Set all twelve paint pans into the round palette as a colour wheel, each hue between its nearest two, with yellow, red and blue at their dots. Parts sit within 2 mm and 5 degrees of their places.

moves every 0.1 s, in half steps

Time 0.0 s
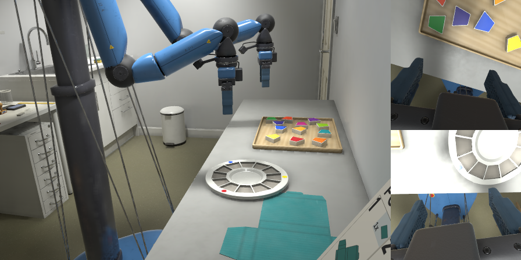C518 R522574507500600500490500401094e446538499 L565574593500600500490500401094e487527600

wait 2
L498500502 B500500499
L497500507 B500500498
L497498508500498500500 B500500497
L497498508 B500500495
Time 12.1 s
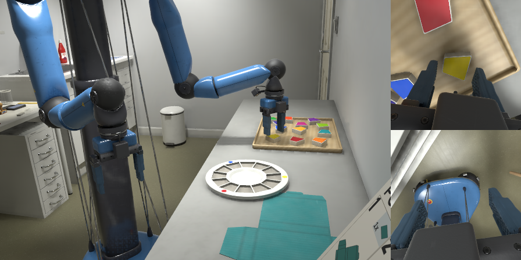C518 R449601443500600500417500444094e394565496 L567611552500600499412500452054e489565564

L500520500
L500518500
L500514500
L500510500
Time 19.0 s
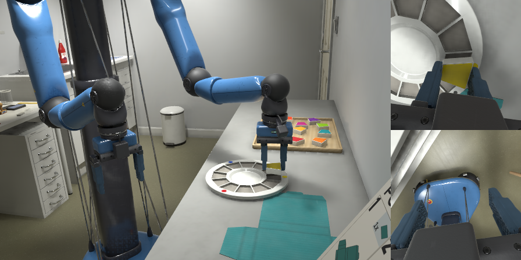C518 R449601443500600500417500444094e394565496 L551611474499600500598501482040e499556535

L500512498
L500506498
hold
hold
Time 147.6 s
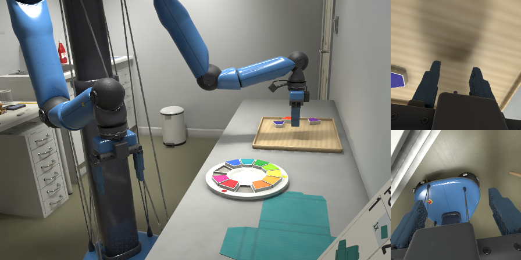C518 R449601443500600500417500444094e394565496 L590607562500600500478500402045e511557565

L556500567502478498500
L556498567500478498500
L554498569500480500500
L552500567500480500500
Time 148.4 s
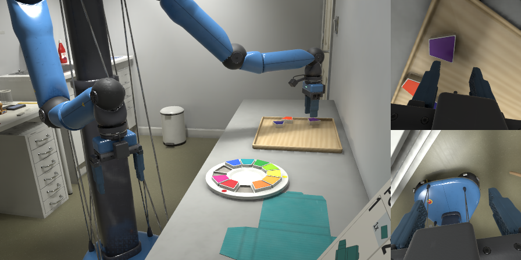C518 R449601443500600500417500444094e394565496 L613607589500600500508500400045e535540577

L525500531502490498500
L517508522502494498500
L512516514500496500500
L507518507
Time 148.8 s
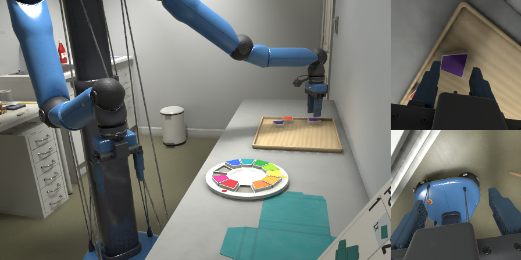C518 R449601443500600500417500444094e394565496 L617609594500600500514500401045e541533580

L502516502
L498512500
L500506500
hold
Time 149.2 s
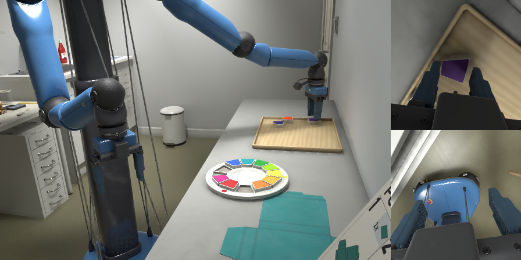C518 R449601443500600500417500444094e394565496 L618612595500600500514500401045e542531580

L500500500
hold
hold
hold
L496500501500498500500
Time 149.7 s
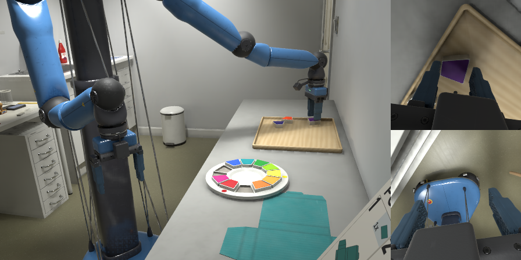C518 R449601443500600500417500444094e394565496 L618612595500600500514500401045e542531580

L492500501
L490502501
L492504499
L496506501
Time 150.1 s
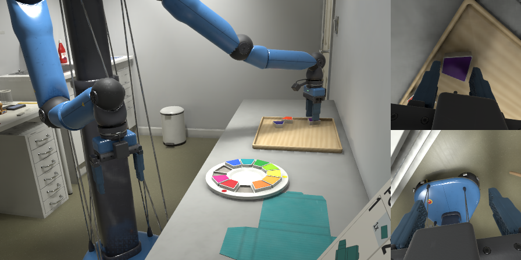C518 R449601443500600500417500444094e394565496 L616613595500600500515500401045e540534580

L500506500
L500506500
L500506498
L500506500
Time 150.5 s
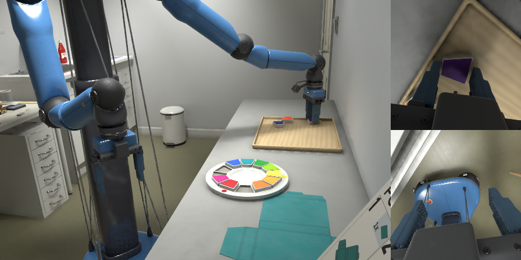C518 R449601443500600500417500444094e394565496 L616615595500600500515500401045e541533580

L500506502
L500506502
L500504500
hold
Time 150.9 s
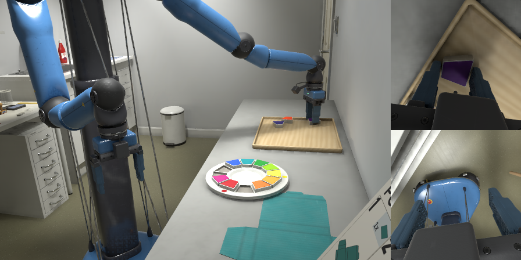C518 R449601443500600500417500444094e394565496 L616616595500600500515500401045e542532581

hold
L500500500
hold
hold
L500500500500500500490
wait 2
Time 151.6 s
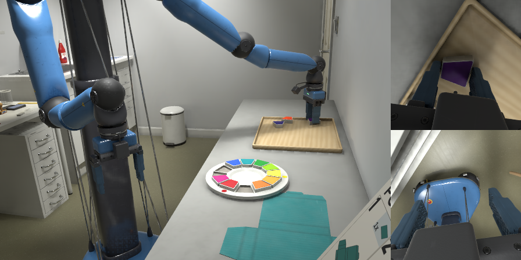C518 R449601443500600500417500444094e394565496 L616616595500600500515500401045e542532581

hold
hold
hold
hold
L498498500500500500494
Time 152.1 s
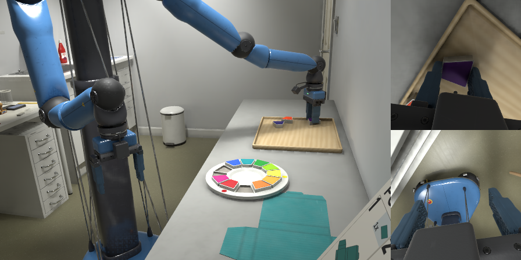C518 R449601443500600500417500444094e394565496 L616616595500600500515500401040e542532581

hold
hold
L500500500
hold
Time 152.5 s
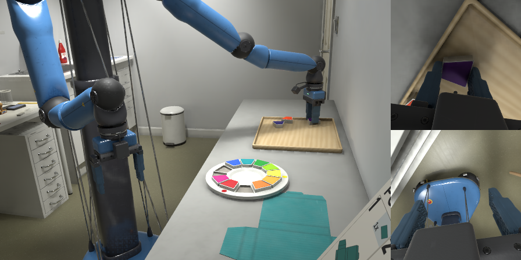C518 R449601443500600500417500444094e394565496 L616616595500600500515500401040e542532581

hold
L500496500
L500492500
L500484500
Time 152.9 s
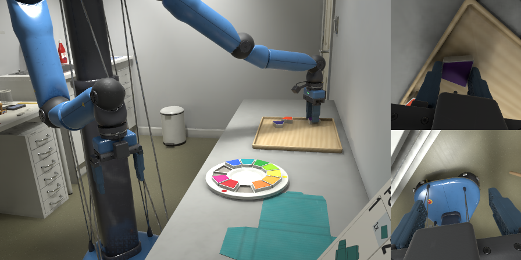C518 R449601443500600500417500444094e394565496 L616615595500600500515500401040e541533580

L498474500
L498464500
L498458498
L493462493500502500500
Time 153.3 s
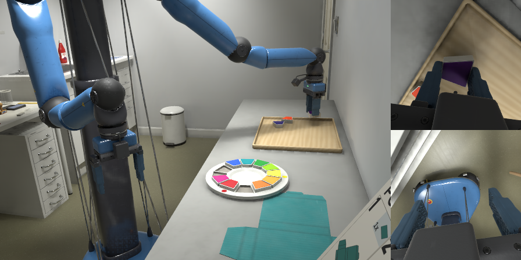C518 R449601443500600500417500444094e394565496 L616607595500600500514500401040e539536580

L488470488500506500500
L481482481500510500500
L476490471500514500500
L466496460500518500500
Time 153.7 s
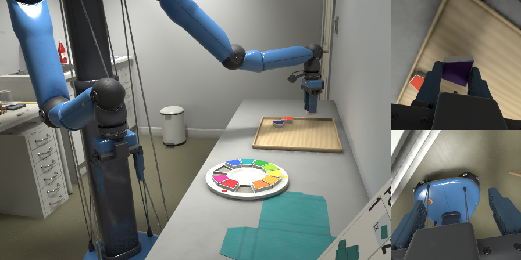C518 R449601443500600500417500444094e394565496 L611603589501600500506500400040e533542577

L459498451500522500500
L449500443500526502500
L444498437500528502500
L444498437498530500500
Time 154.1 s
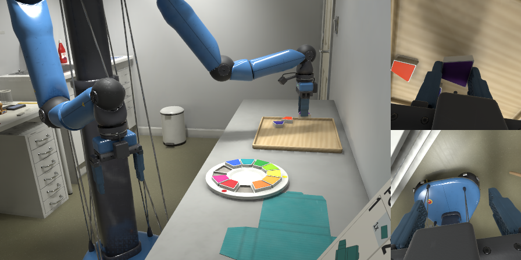C518 R449601443500600500417500444094e394565496 L600603577501600501485501401040e522551571

L443500440498532500500
L443500438500532500500
L442500434500530502500
L442498434500530502500
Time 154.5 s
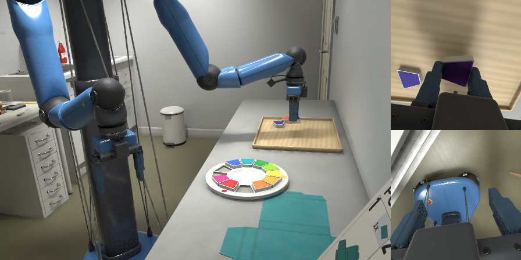C518 R449601443500600500417500444094e394565496 L587603563501600501462501407040e510558566

L444498433498532500500
L442500434498532500500
L440502434500530500500
L438502432500530502500
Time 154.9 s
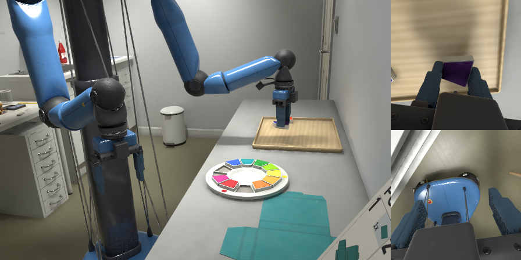C518 R449601443500600500417500444094e394565496 L573603548501600500441501419040e498562563

L440500432498532502500
L442500434498532500500
L444502435500530500500
L442502436500530500500
